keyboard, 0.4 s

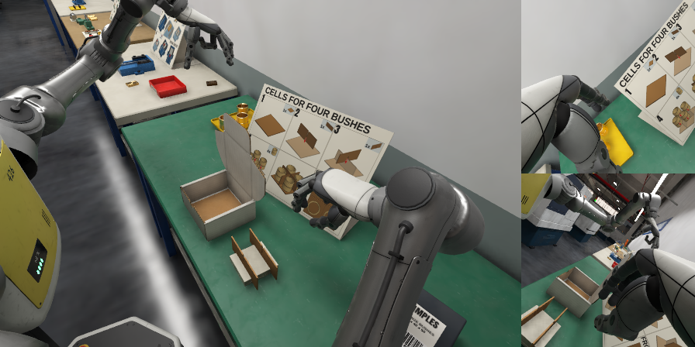R 91 407 381, -30 89 36, -59 -46 66, 22, tips 15 31 135, 25 70 136, 6 69 135, -11 44 71. L -146 282 846, 0 100 0, -92 0 -39, 104, tips 9 10 133, 26 -112 135, 7 -113 135, -11 -43 71. Base. Camera 624, 0 63 78, 100 0 0

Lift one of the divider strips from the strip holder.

R> a15 f25 w3 i3 q15 l7 x1
